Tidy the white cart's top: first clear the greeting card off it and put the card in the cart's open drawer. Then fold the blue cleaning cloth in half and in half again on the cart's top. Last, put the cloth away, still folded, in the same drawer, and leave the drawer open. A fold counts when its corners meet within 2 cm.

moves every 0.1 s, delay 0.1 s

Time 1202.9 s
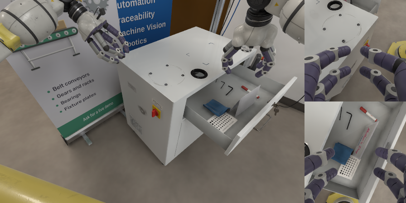C546 R611607411525595517587485454100t529437734i529563735m471563734r471438734e648548296 L459605438568570480471500404022t530524734i529476735m471476735r471524735e348574354

R493476476506513501500
R494480480505511501500e509485491
R497487487502508501500e504483494
R497492492500505501500e500484497
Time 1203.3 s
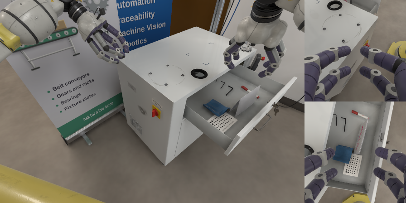C546 R608597401529593524577493436100t529437734i529563735m471563734r471438734e655544291 L458605438568570480471500404022t530524734i529476735m471476735r471524735e348574354

R499496496499503501500
hold
hold
hold
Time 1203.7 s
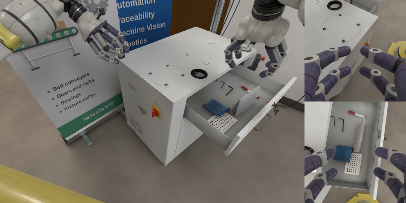C546 R607595399530593524574494433100t529437734i529563735m471563734r471438734e655540289 L458605438568570480471500404022t530524734i529476735m471476735r471524735e348574354

hold
hold
hold
hold
